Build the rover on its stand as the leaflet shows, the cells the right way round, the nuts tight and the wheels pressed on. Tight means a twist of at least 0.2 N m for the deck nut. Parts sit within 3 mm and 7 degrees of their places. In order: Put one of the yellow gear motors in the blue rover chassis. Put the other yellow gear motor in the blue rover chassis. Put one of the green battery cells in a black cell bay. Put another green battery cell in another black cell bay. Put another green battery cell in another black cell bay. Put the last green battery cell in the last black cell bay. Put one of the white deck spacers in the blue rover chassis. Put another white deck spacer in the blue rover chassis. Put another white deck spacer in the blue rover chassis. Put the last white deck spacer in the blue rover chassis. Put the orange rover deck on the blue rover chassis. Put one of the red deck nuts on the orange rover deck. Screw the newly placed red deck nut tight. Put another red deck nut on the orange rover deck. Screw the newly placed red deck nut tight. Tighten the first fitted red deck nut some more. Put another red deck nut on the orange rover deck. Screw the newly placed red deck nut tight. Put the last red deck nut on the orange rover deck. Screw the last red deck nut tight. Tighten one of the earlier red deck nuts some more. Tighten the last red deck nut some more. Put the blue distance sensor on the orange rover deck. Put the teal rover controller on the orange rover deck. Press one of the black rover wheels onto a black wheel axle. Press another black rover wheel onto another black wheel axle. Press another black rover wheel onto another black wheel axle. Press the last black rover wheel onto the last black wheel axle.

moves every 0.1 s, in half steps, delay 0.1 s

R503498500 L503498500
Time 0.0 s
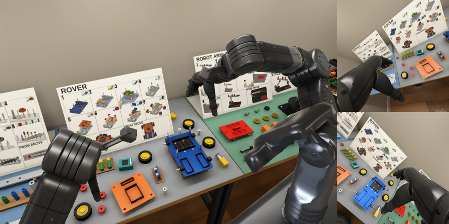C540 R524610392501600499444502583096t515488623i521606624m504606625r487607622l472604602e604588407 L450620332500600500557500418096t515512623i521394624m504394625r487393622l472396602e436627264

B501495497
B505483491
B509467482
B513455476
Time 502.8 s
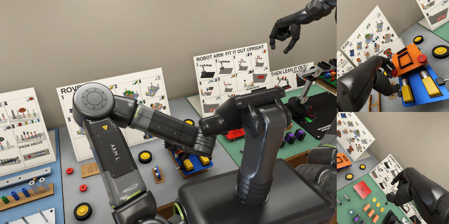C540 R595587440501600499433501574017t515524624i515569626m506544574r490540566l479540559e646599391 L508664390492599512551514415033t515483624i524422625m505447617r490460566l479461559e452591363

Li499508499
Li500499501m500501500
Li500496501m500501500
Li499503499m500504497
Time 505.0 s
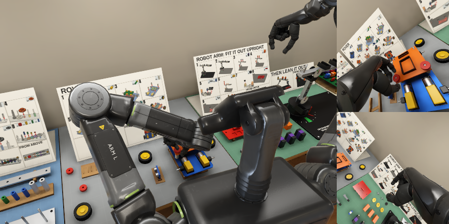C540 R595588441501600499433502574017t515524624i515569626m506544574r490540566l479540559e646599391 L507661393493599512550514415020t515483624i522434624m505461608r490460566l479461559e450590361

hold
L498496499t500497500i502493501m501472515
L498496499500496500500m501471516
L496496499500492500500
L497498497498490499500i500498501m501486505
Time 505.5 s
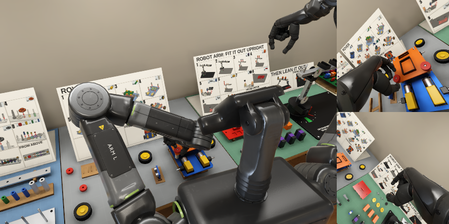C540 R595588441501600499433502574017t515524624i515569626m506544574r490540566l479540559e646599391 L507661393493599512550514415027t515482624i523430624m505448617r490460566l479461559e450590361

L499496497499488497500
L499496497497486497500
L498496499496486499500
L496498499496486499500
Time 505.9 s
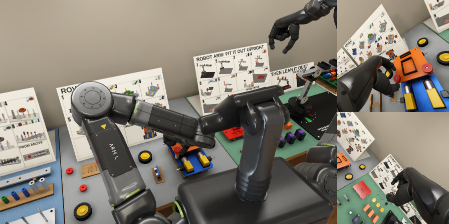C540 R595588441501600499433502574017t515524624i515569626m506544574r490540566l479540559e646599391 L507661393493599510558512419038t515480624i523426626m506428625r490460566l479461559e451590362

L496498499498486499500
L497498497499488497500e512494502
L499498497498492499500
L499498497498494499500
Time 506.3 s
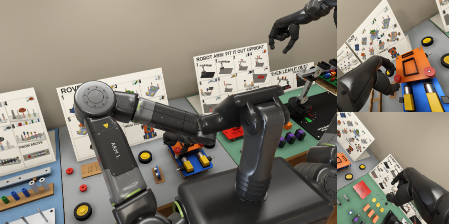C540 R595588441501600499433502574017t515524624i515569626m506544574r490540566l479540559e646599391 L507660393493599507565510425038t515480624i523427626m506427625r490460566l479461559e453590363

hold
hold
hold
hold
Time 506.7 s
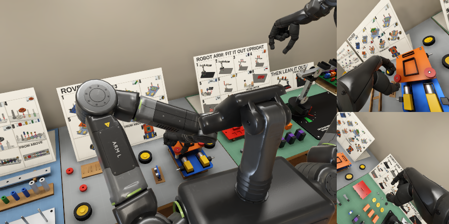C540 R595588441501600499433502574017t515524624i515569626m506544574r490540566l479540559e646598391 L507661393493600506567509426038t515480624i523427626m506427625r490460566l479461559e453589363

hold
L499500497
L498502499
L498510499
L497514497
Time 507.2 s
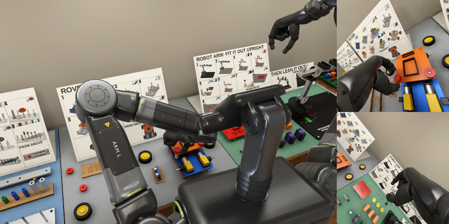C540 R595588441501600499433502574017t515524624i515569626m506544574r490540566l479540559e646598391 L507661393493600506567509426038t515480624i523427626m506427625r490460566l479461559e453589363

L498516495
L499514497
L499510497
L499506497
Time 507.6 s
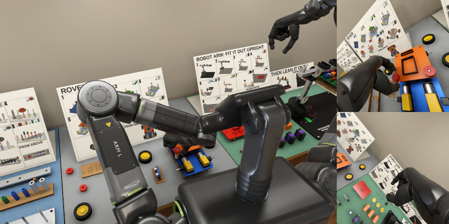C540 R595588441501600499433502574017t515524624i515569626m506544574r490540566l479540559e646598391 L506664393493600506567509426038t515480624i523427626m506427625r490460566l479461559e454591364

L499504497
L499502497
hold
hold
